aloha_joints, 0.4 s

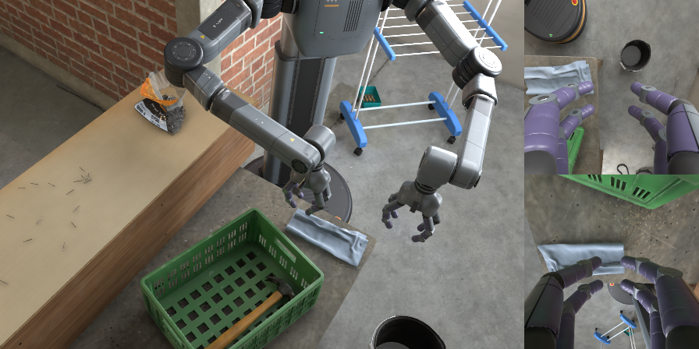R joints 74 56 -92 101 -101 77 -1, 544 -184 143, 0 0 -100, -69 -73 0, 30, tips 22 -24 176, 22 25 176, -22 25 176, -22 -25 176. L joints 72 23 -74 61 -108 90 81, 712 63 200, 0 0 -100, 70 71 0, 59, tips 22 40 176, 22 -39 176, -22 -39 176, -22 39 176. Torso joints 761. Camera 1405 -593 1354, -62 19 -76, 22 97 7
[1.265, 0.403, -1.297, 1.072, -1.886, 1.564, 1.421, 0.39, 0.022, 0.040, 0.176, 0.022, -0.039, 0.176, -0.022, -0.039, 0.176, -0.022, 0.039, 0.176, 1.296, 0.976, -1.603, 1.756, -1.769, 1.345, -0.010, 0.20, 0.022, -0.024, 0.176, 0.022, 0.025, 0.176, -0.022, 0.025, 0.176, -0.022, -0.025, 0.176, 0.761]

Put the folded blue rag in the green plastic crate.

[1.264, 0.402, -1.298, 1.071, -1.887, 1.563, 1.421, 0.40, 0.022, 0.040, 0.176, 0.022, -0.039, 0.176, -0.022, -0.039, 0.176, -0.022, 0.039, 0.176, 1.222, 0.926, -1.673, 1.758, -1.853, 1.240, 0.037, 0.20, 0.022, -0.025, 0.176, 0.022, 0.025, 0.176, -0.022, 0.025, 0.176, -0.022, -0.025, 0.176, 0.762]
